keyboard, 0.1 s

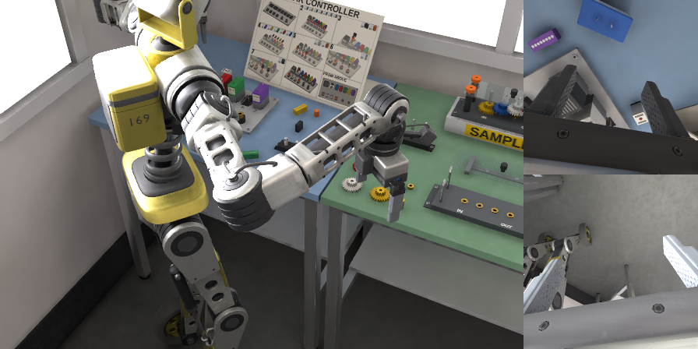R 184 880 918, 0 100 0, 38 0 -92, 110. L -277 1126 1929, 1 100 -1, 94 0 34, 73. Base. Camera 1232, -3 67 75, 100 4 0

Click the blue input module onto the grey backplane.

L> a9 f1 w11 e2
